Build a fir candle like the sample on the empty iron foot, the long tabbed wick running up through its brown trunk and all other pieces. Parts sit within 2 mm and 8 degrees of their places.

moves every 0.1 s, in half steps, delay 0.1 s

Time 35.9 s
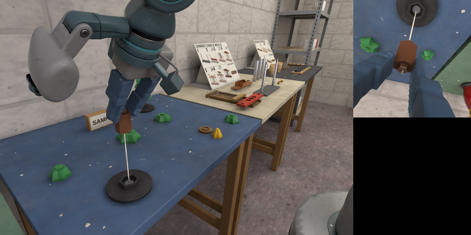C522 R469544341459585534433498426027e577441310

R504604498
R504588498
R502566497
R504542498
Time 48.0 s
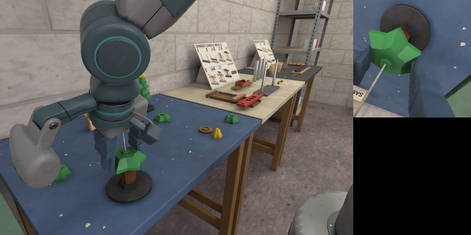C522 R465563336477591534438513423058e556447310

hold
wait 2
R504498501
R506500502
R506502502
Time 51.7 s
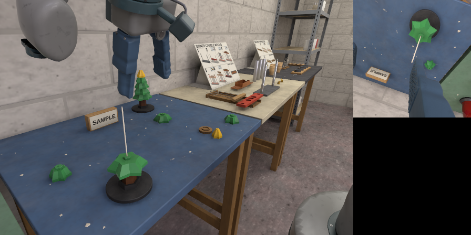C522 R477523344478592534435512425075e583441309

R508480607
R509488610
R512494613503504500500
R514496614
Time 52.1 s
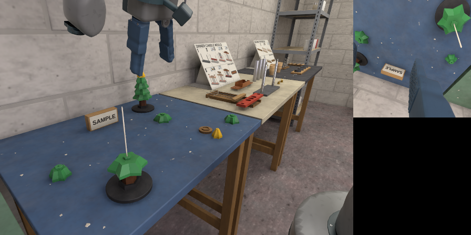C522 R479520367479592533434511426075e579441313

R514500614502504501500
R514504614500504500500
R512514610
R510526606
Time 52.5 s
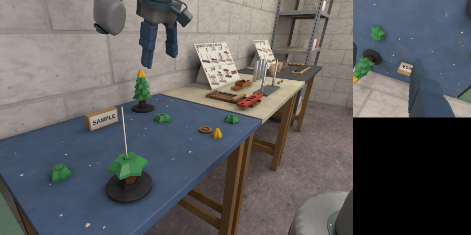C522 R481520391480592533432511427075e572443320

R509538603503504500500
R507548599
R506560591502504501500
R507570579
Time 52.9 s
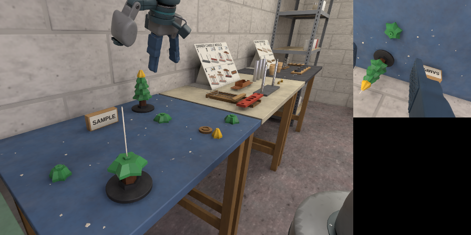C522 R482529412481592533431511429075e564447332

R509584563502504501500
R506594549
R504600535
R504600525500502500500
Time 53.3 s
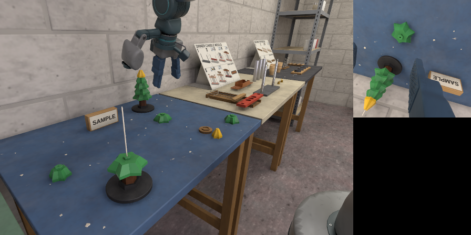C522 R483547425481592533430511430075e557452342

R503586512
R501570506502502501500
R502548501
R503532500
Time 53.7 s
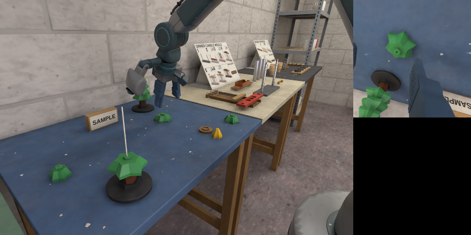C522 R483565428481592534429511431075e552457347

R500514500
hold
R501498498
hold
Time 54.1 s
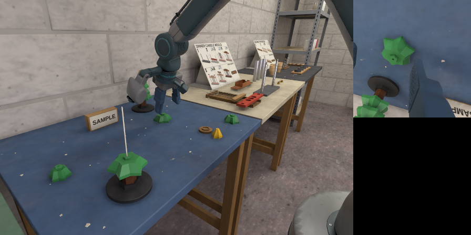C522 R483568428481592534429511431075e552457348

R502500501
R488520516
R478540531500498500500
R478548531
R486536522
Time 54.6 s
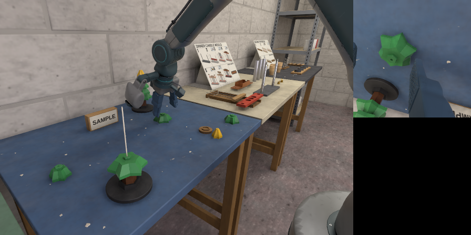C522 R479575433481592533429511430075e547463354

R495522511
R500514507
R502506504
R502502501500500500472
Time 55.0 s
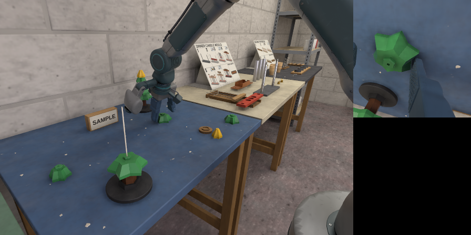C522 R479579435481592534429511430075e545465356

R503500500
R504500501
hold
R504498498
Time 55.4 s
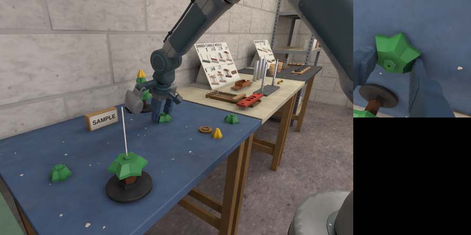C522 R479580435481592534429511430051e545465357

hold
hold
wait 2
R500482493
R497462483
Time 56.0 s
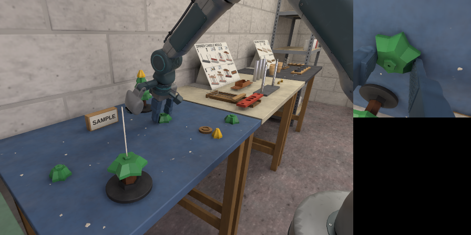C522 R479578434481592533429511430051e545465356

R497440460500496500500
R498428439500492500500
R494424424500488500500
R493428418500482500500
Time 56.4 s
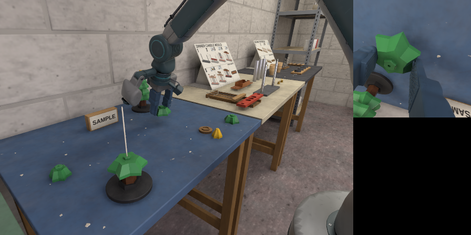C522 R478565424479592533433511427051e551456346

R492434413498480499500
R493436411498480499500
R491438407497480500500
R489438406499478502500
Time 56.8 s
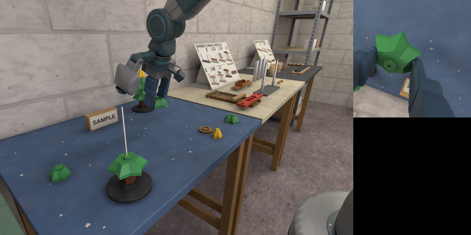C522 R476552405475592530444511418051e559449333

R491440404500478500500
R489442403498480499500
R490448401498480499500
R491454400498480499500
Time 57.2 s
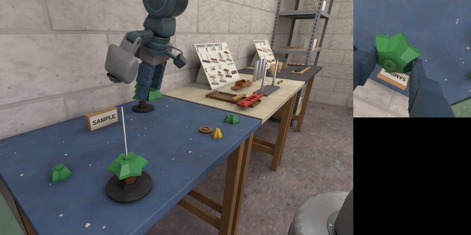C522 R474540385471592526457511411051e568444322

R491454397497480500500
R489454396497478500500
R486458393497478500500
R487464392498480499500
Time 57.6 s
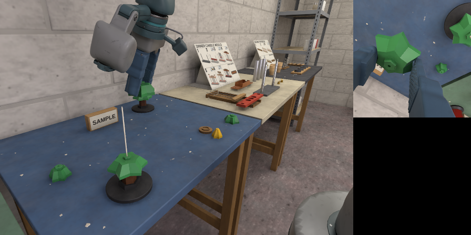C522 R472532363467592521471511405051e576442314

R489474393500480500500
R491482397499480502500
R495488412497486500500
R495494432
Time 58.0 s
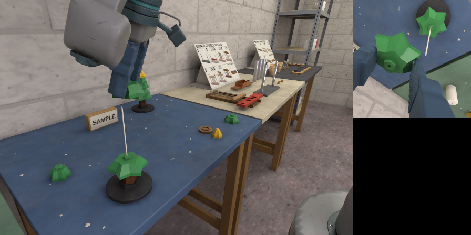C522 R470528342465592517482511402051e581441310

R497498453
R498500469499498502500
R502498484
hold
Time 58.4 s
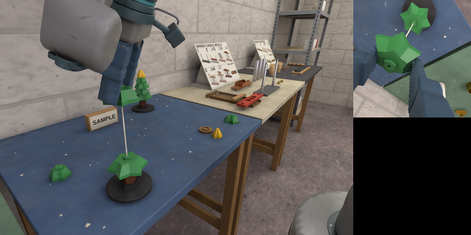C522 R469528335464592516484511402051e582441309

R503498500
hold
R503500500
R503510502
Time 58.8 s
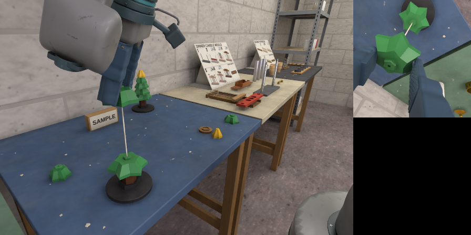C522 R469528335464592516484510402051e582441310

R503526502
R503544502
R503558500
R501576498
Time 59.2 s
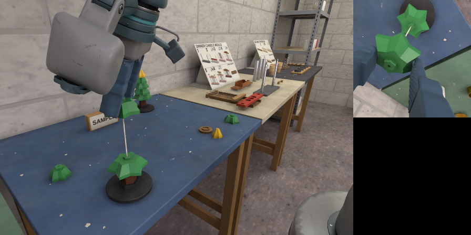C522 R469537335465592516484511402051e578441310

R501586498
R503578500500500500500
R506558499
R506538499
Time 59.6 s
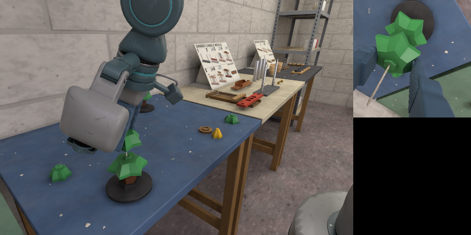C522 R469554335465592516484511402051e570443311

R504524501
R503512500
R503506500
hold
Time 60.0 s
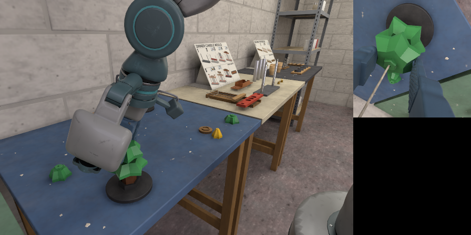C522 R469558335465592516484511402051e568443312

hold
hold
R504496501500494500500
R504498501500490500500
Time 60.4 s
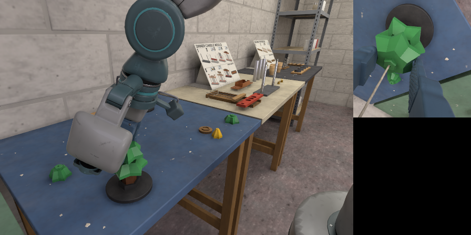C522 R469558335465592515485511402051e568443312

hold
R503500500
R503502500
R503504500
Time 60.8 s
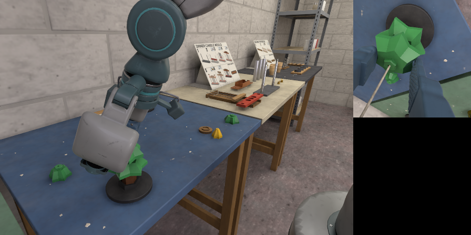C522 R469559335464592514488511401051e568443312

R503504500
R503502500
R501502498500502500500
R500502497500504500500
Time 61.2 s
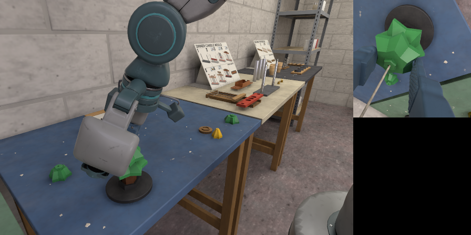C522 R469560335464592514488510401051e567443312

hold
hold
hold
R503500500500500500517
hold
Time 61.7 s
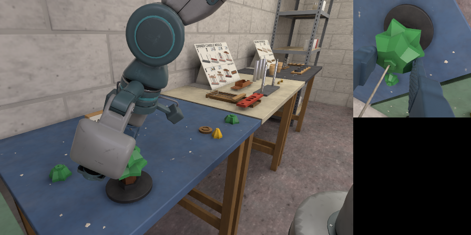C522 R469560335464592515486511402051e567443312

hold
hold
hold
hold
R505484494
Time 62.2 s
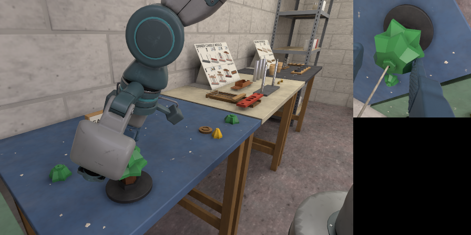C522 R469561335465592515486511402068e567444312

R513470489
R539462484
R567464489
R580476516499504502500
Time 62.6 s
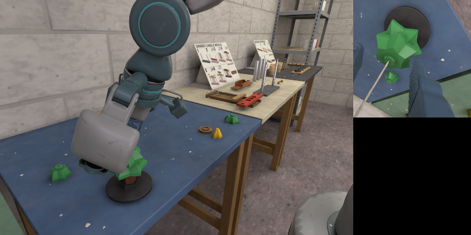C522 R476554333464592515486511402068e577441310

R582492547499506502500
R578504569498510499500
R577508578498512499500
R574510581498512499500
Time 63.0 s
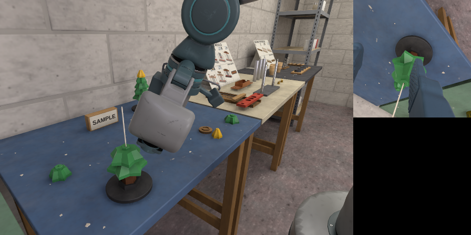C522 R492554345465592516480509402068e589441309

R572510585500512500500
R571510586500514500500
R574508586500514500500
R572506585500514500500
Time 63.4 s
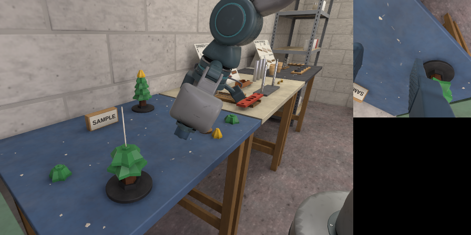C522 R505557361465592517473507404068e591441307

R572506585498514499500
R570510583500514497500
R568510584501514498500
R566510585501514498500
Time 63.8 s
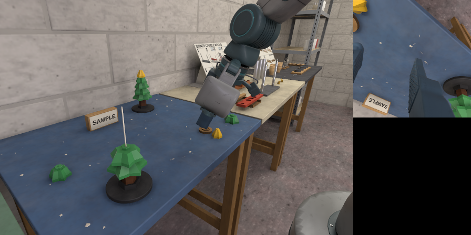C522 R520558378466592518464505407068e589441310

R567510588498514499500
R567512588498514499500
R565514587500514500500
R565516587501514498500
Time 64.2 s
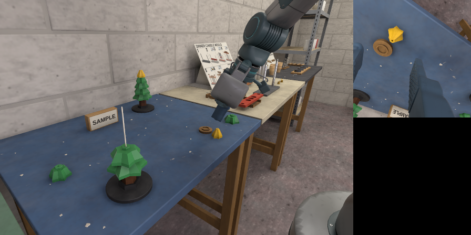C522 R533561397467592520456504410068e586441319

R567516588501512498500
R568518587498512499500
R564518581498512499500
R554516569501508498500
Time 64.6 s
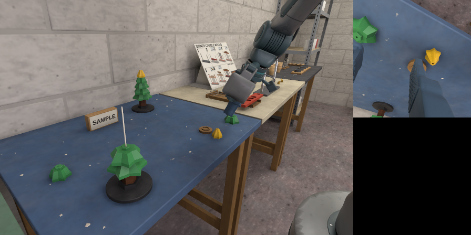C522 R548565417469593521447502415068e585444333

R541514552501506498500
R529510536
R518506523
R509502509
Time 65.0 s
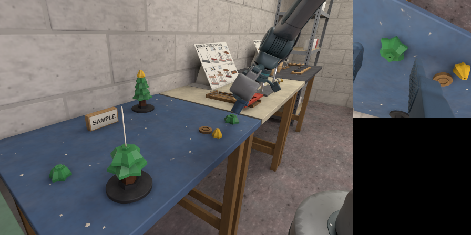C522 R554568425470593522445502416068e585446340

R503500502
hold
hold
hold
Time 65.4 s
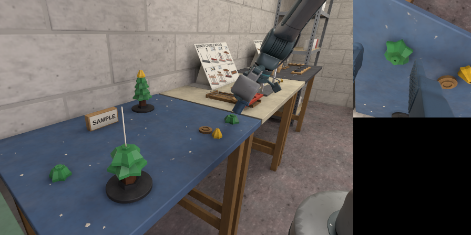C522 R555568426470593522445503416068e585446341

hold
R498496496
R496496495
hold
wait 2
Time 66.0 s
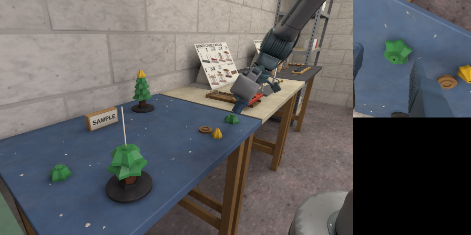C522 R555568426470593522445503416068e585446340

R486522512
R472544524500498500500
R471550523500498500500
R481536516
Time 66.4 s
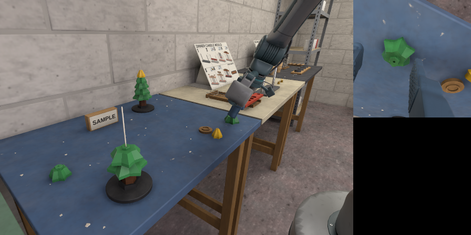C522 R550576430470593522446502416068e583449349

R492522507
R498514503
R500506500
R500504500500500500473
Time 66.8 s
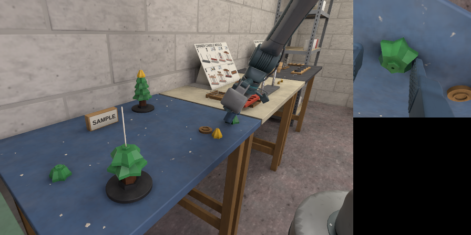C522 R549579432470593522446503416068e582451352

hold
R500498500
hold
R501498498
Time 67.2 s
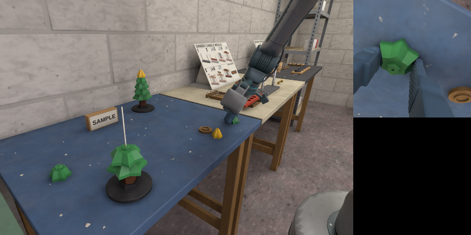C522 R549580432470593522446502416045e582451353

hold
R501498498502500501495
hold
hold
hold
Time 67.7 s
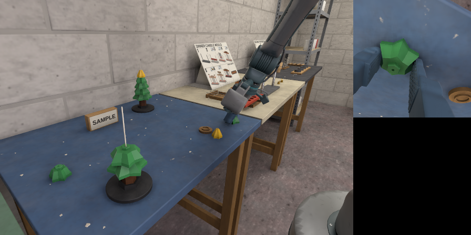C522 R550580432469593522446502416045e582451353

R493482492
R485466484
R471448464
R457438447
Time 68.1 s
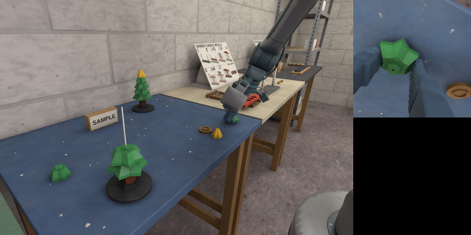C522 R548576430470593523446503416045e582449347

R444436437500502500500
R437440434
R433444432497502500500
R436446429497502500500
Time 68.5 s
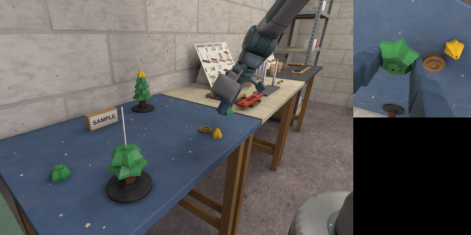C522 R536563417470593523444503417045e581444331

R437448427499504502500
R439450428
R437452424499502502500
R435454423499502502500
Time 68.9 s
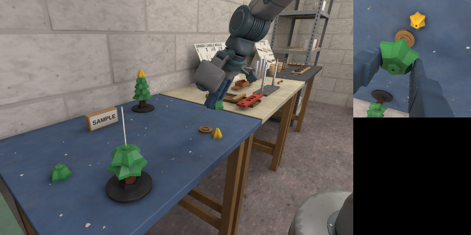C522 R523553402471593524442503418045e584441317

R433452422499502502500
R432452423499502502500
R432454423499502502500
R432458423496502502500
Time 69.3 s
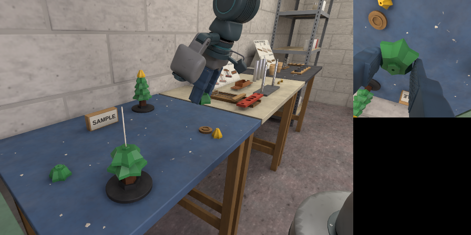C522 R508543386472593525440503420045e588441310

R432460423496502502500
R432462423499502502500
R432464423499502502500
R432466423497502500500
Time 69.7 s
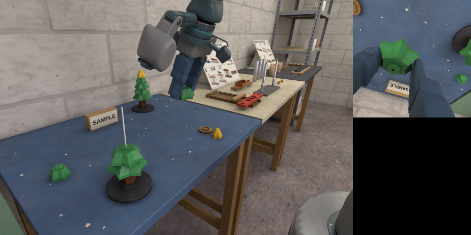C522 R494535370472593526438503422045e589441309

R432470423497502500500
R430474422499502502500
R430480419498502503500
R432486421
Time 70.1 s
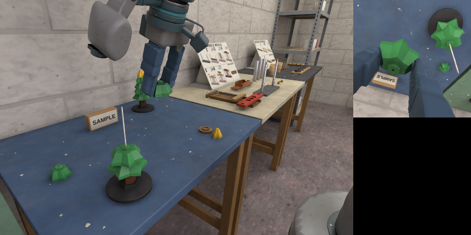C522 R478529351472593526436502423045e583441310

R442492433499500502500
R456496448
R470498463
R482500477497500500500
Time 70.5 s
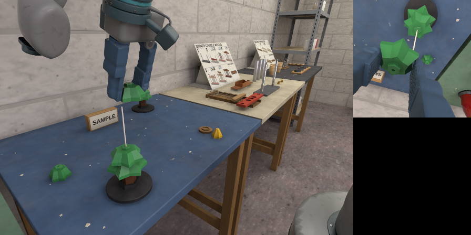C522 R468528340472593526436502423045e576442310

R493500490
R498498496
hold
hold
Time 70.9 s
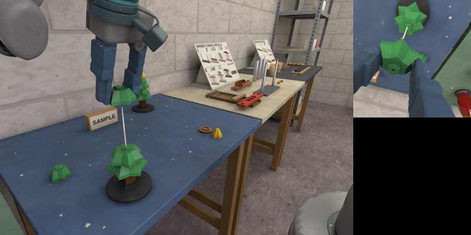C522 R466528338472593525436501423045e575442310

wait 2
R504498501
R506496502
R506496502
hold
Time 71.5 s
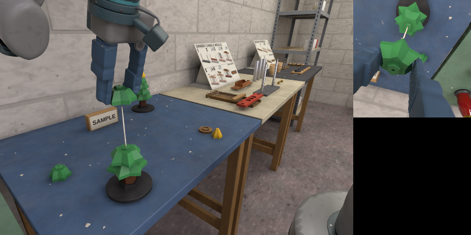C522 R467528339472593525436501423045e575442310

hold
R503510500
R503524500502500501500
R500538500
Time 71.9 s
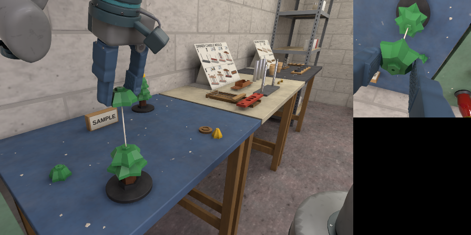C522 R467531339472593525436502423045e574442310

R500546497
R500558500
R504568501
R504560501
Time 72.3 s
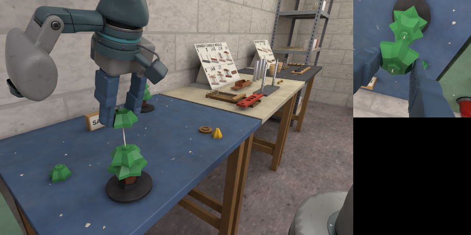C522 R466545339472593526436502424045e570443311

R504544498
R504526498
R504516501
R504510501
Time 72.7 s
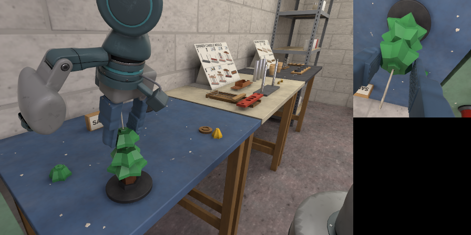C522 R467552339472593526436502423045e566444311

R503506500
hold
hold
hold
R503498500500496500500
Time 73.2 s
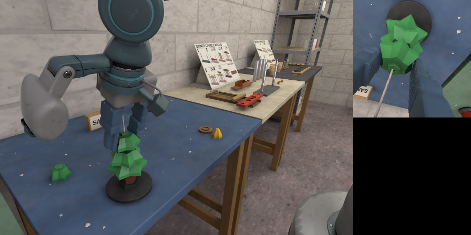C522 R467552339472593526436502423045e566444311

R503500500500492500500
R503502500
R504504498
R504506498
